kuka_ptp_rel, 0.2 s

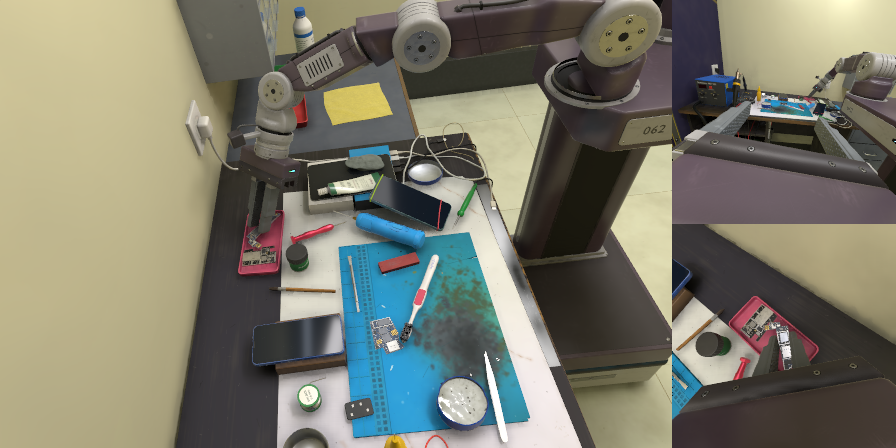R joints 96 83 33 34 50 105, 111 -802 27, 40 -34 -85, -64 -76 0, 19. L joints 26 56 97 63 99 18, 410 101 233, -3 -100 -7, -99 4 -11, 110. Torso joints 620. Camera 745 -611 699, -67 -4 -74, 6 99 -11

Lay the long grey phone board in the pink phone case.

R: PTP_REL {A1 -0.01, A2 1.03, A3 -1.23, A4 -0.10, A5 0.17, A6 0.16}
R: GRIP(15.8)
